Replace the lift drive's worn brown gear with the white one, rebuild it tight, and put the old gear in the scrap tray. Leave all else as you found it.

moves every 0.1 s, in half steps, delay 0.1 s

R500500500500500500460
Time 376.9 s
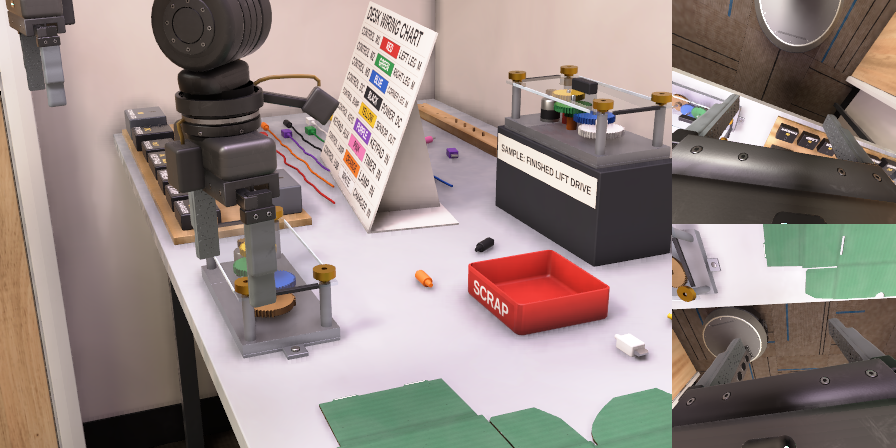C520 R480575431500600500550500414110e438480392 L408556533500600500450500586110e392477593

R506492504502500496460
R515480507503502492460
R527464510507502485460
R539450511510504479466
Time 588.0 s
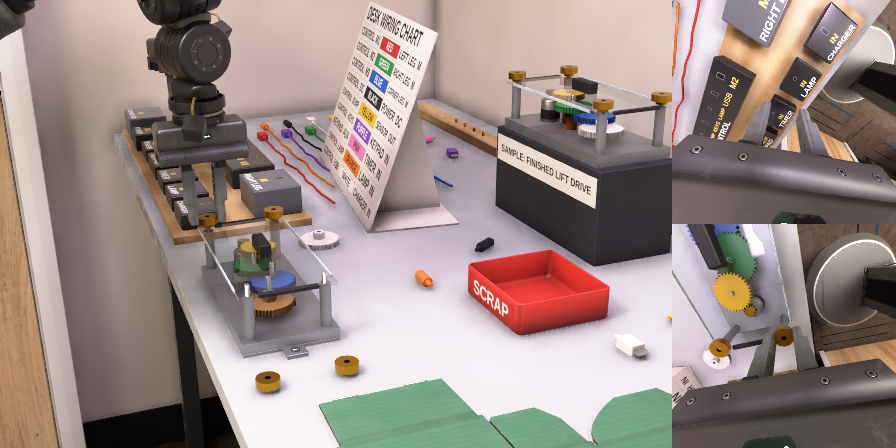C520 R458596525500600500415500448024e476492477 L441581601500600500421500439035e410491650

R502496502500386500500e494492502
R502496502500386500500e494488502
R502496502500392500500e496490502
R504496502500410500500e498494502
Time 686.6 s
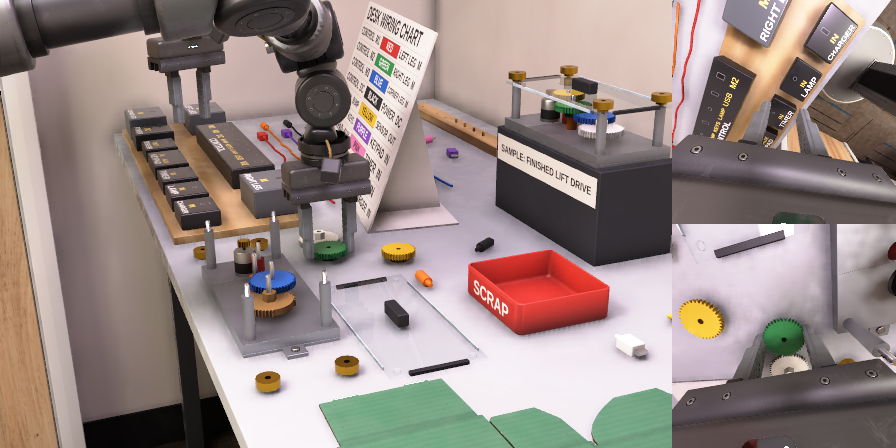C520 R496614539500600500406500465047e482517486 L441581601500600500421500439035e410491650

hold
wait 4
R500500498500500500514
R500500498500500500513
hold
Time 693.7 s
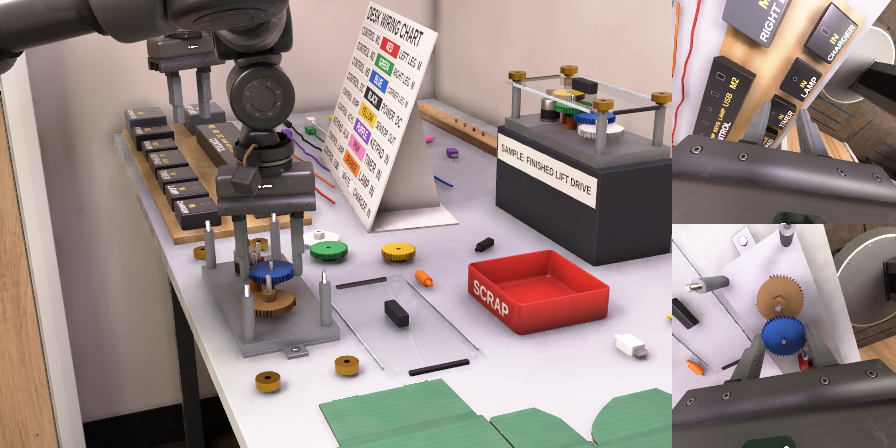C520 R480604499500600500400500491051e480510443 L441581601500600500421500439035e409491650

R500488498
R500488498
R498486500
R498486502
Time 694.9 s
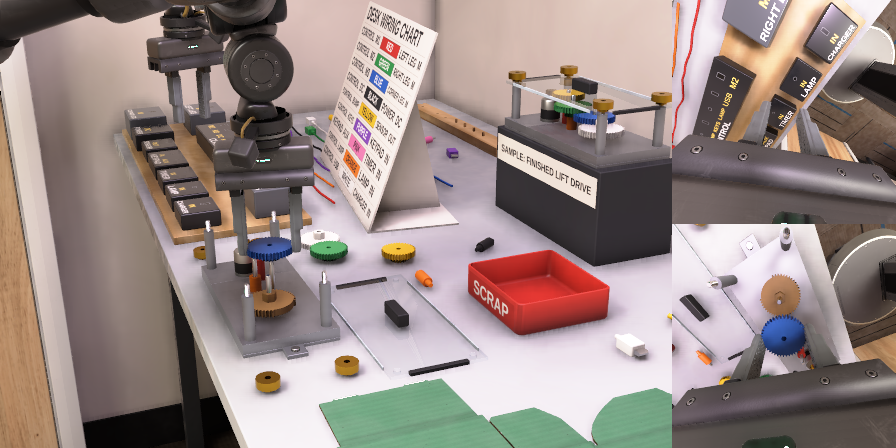C520 R480596499500600500400500491051e479504442 L441581601500600500421500439035e409491650

R500488500
R500490500
hold
hold
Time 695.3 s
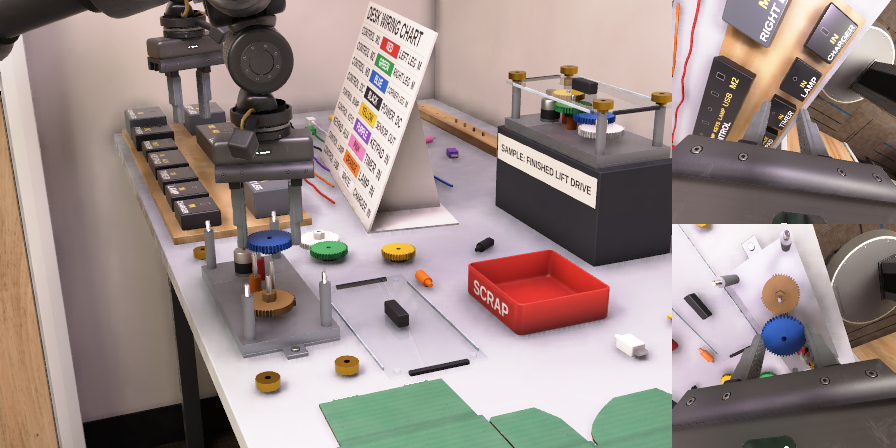C520 R480594499500600500400500491051e478503442 L441581601500600500421500439035e410491650

R500498500
R502488504500496500500
R507478511500494500500
R520482529500490500500
R531492542500488500500
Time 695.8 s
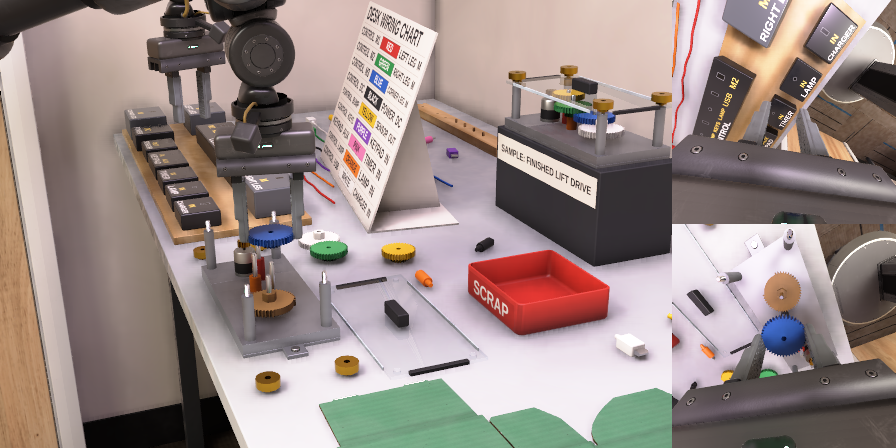C520 R482591500500600500401500488051e478501444 L441581601500600500421500439035e410491650

R540500547500486500500
R542500549500488500500
R542500549500488500500
R542502547502488500500
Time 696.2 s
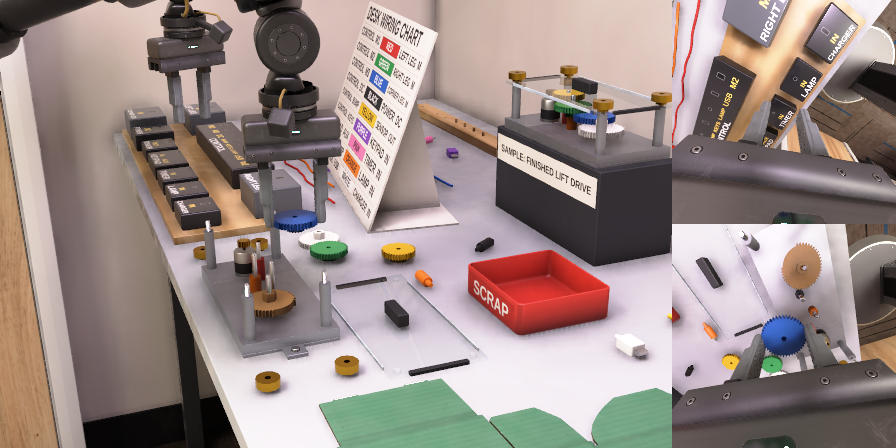C520 R489591509500600500402500480051e480502452 L441581601500600500421500439035e409491650

R542502547502486498500
R540504547500486498500e502498554
R531516540500490498500e504504550
R523532532500492500500
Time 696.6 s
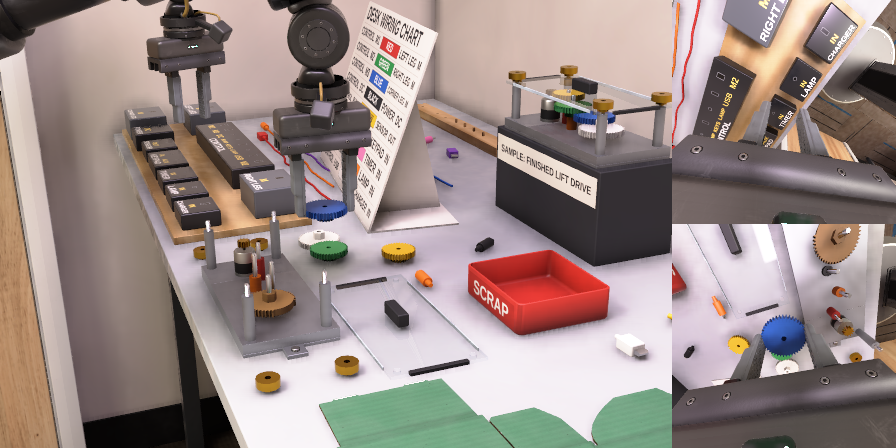C520 R497592519500600500404500471051e481502463 L441581601500600500421500439035e410491650

R516548523500494500500
R513556517500494500500
R507562510
R502562504
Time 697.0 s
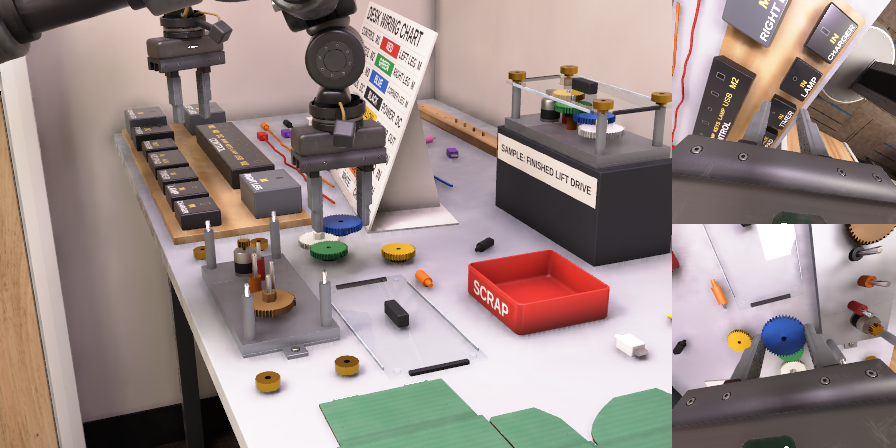C520 R501600524499600500406499466051e482508471 L441581601500600500421500439035e410491650

R500552500
R500536500
R500518498
hold
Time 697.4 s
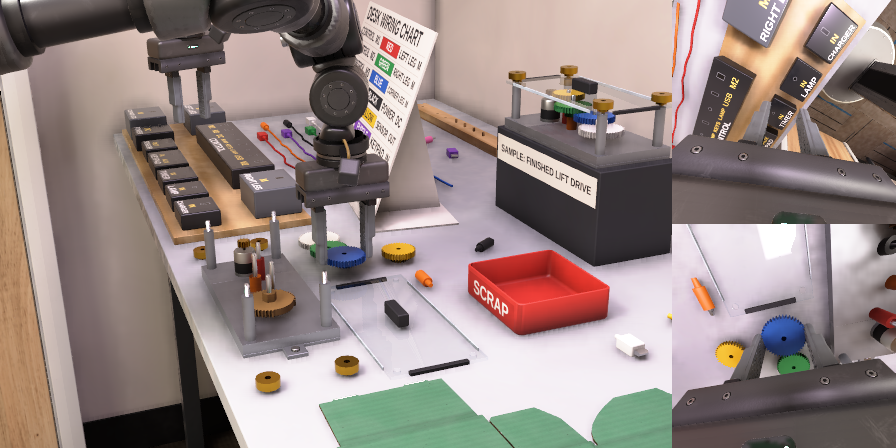C520 R501611525500600500406499466051e484515473 L441581601500600500421500439035e410491650

hold
R498500500
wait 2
R500502500
R500504500
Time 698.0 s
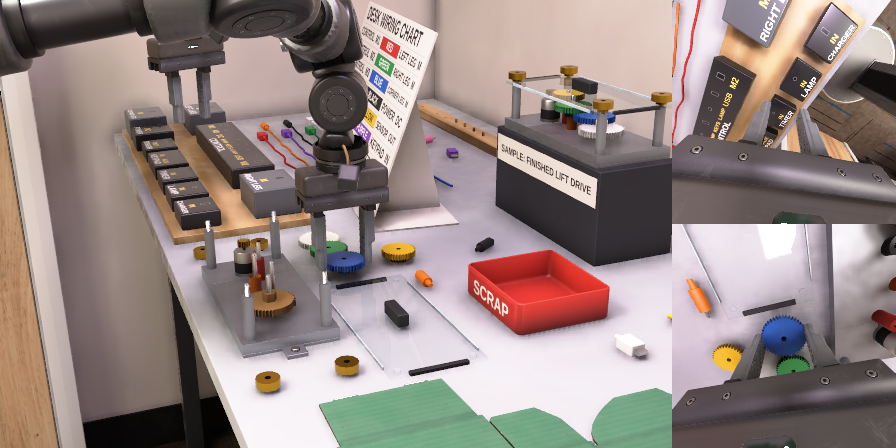C520 R501612524500600500406500466051e484516472 L441581601500600500421500439035e410491650

R500506500
R500506500
R500506500
R500506500
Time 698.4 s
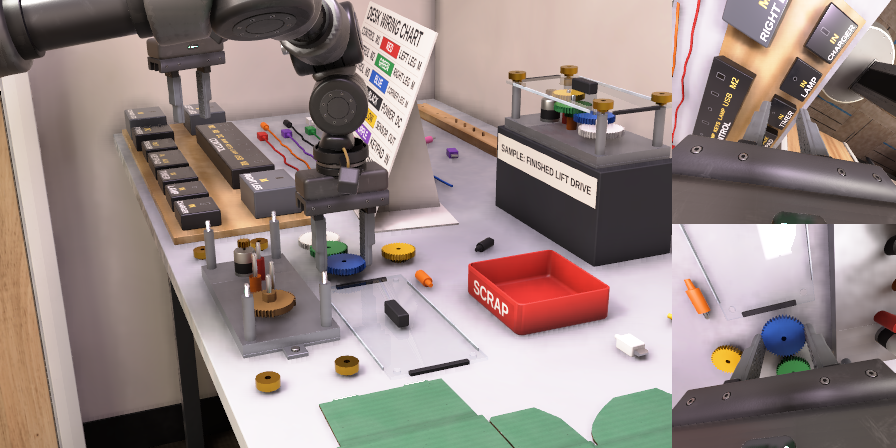C520 R501613524500600500406500466051e484516473 L441581601500600500421500439035e410491650

R500506502
R498506502
R500500500
hold
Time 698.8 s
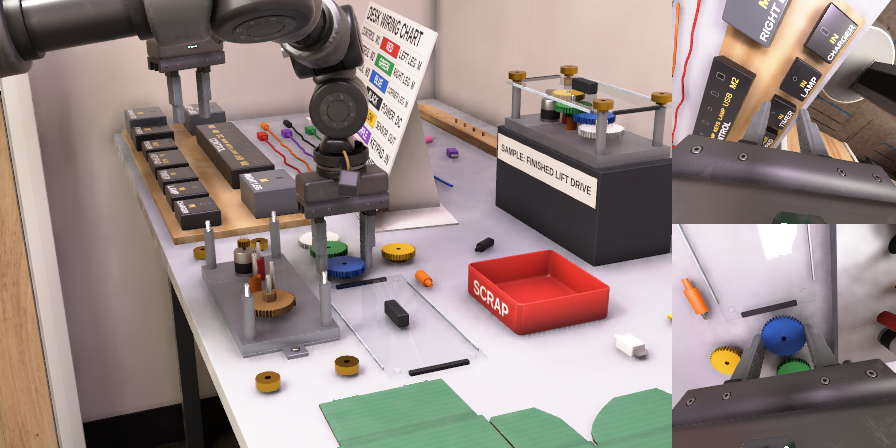C520 R501614525500600500406500466051e484517473 L441581601500600500421500439035e410491650

hold
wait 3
R498500500500500500514
hold
hold
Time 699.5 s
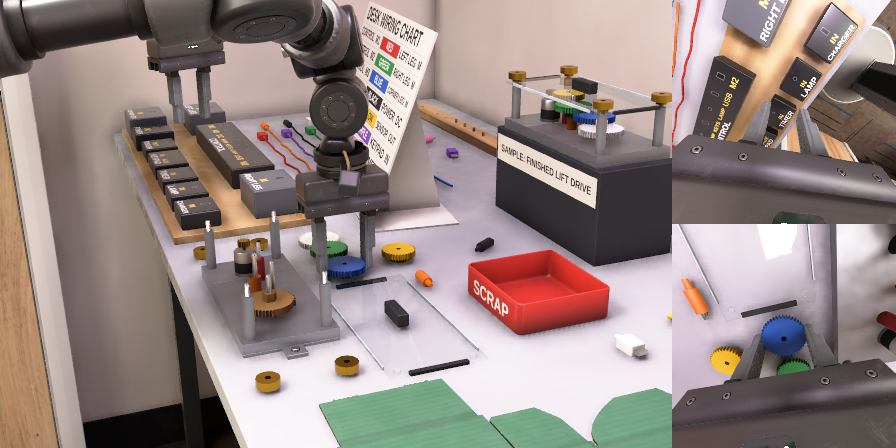C520 R501614525500600500406500466051e484517473 L441581601500600500421500439035e410491650

hold
hold
hold
R500484500
R500468498
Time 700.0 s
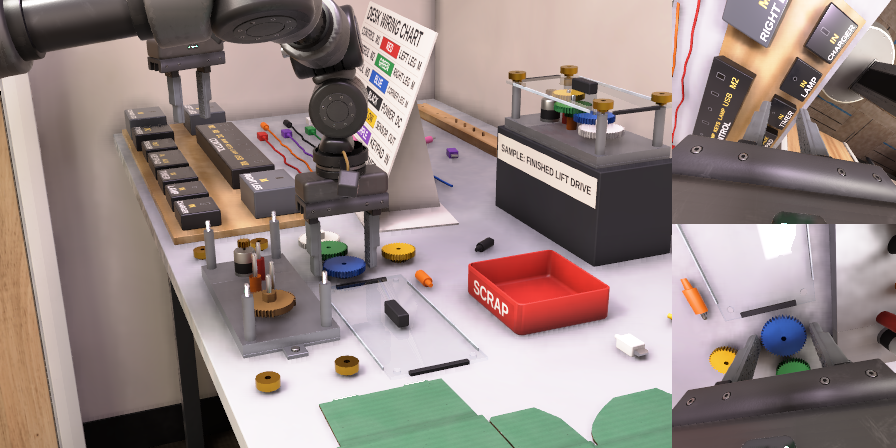C520 R501614525500600500406500466065e484517473 L441581601500600500421500439035e410491650

R498448494500502500500
R493434490500506500500
R491428487500508500500
R491432483500510500495
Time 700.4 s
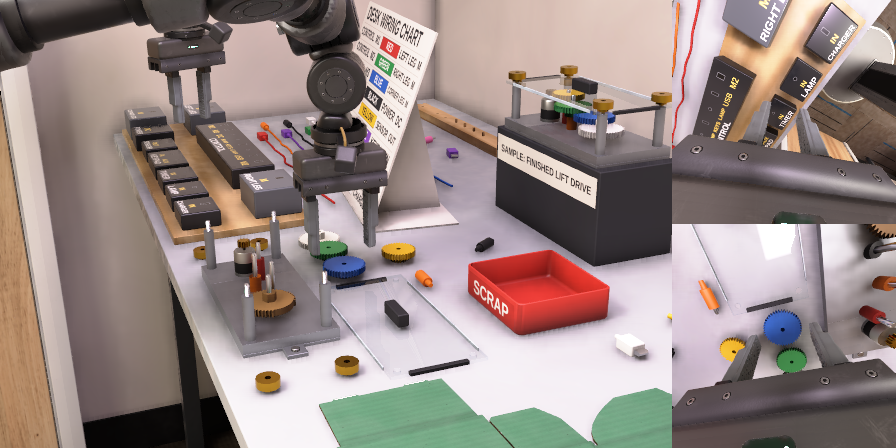C520 R500602523500600500405500468065e483508469 L441581601500600500421500439035e410491650

R486442481500512500500
R484454473500514500500
R475474460500516500500e490474455
R468488444500518500495e488472447
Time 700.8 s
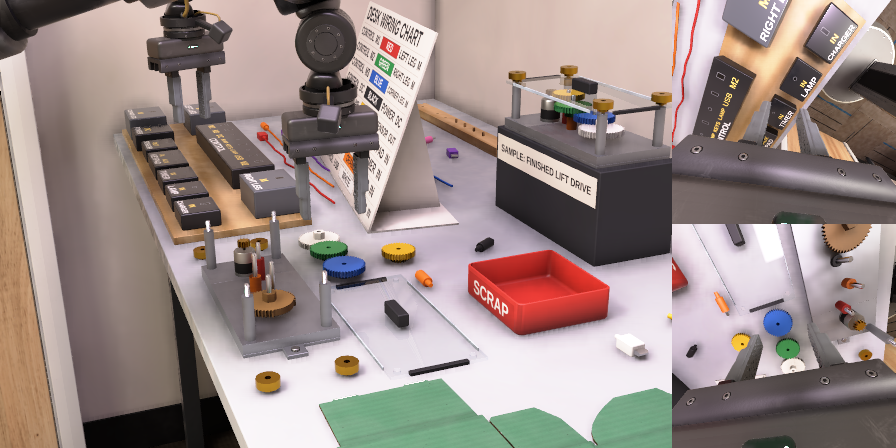C520 R498592519500600500403500475060e481503464 L441581601500600500421500439035e410491650

R463498439500518502500e487480441
R465500439500518502495
R467502436500520500500
R467500438500520500495
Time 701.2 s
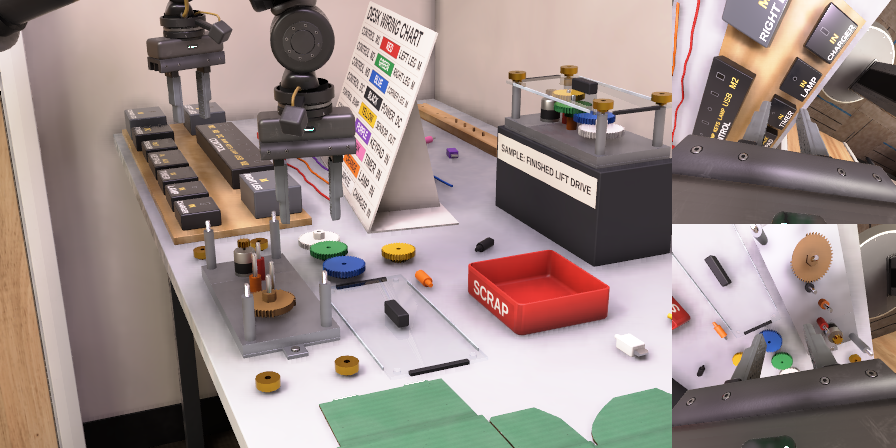C520 R490591506500600500401500490050e478499448 L441581601500600500421500439035e410491650

R465500439500520502500
R467504440498518502495
R470518448498516500500
R475532460500514500495
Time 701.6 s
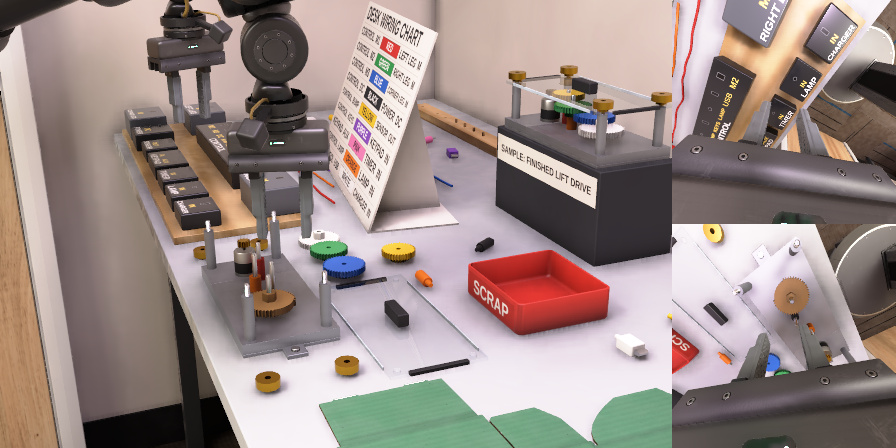C520 R484591495500600501400500502040e476500438 L441581601500600500421500439035e410491650

R484538477
R495534492500504500495
R500522500
hold
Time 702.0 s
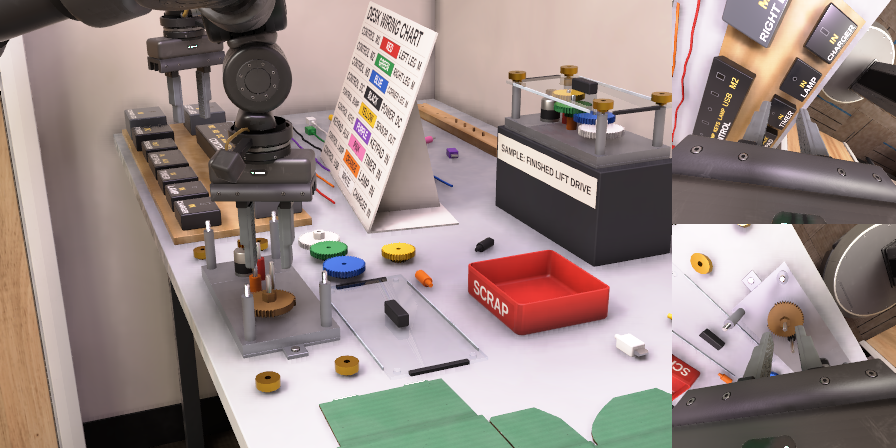C520 R481598489500600501400500509030e476505433 L441581601500600500421500439035e410491650

hold
hold
hold
hold
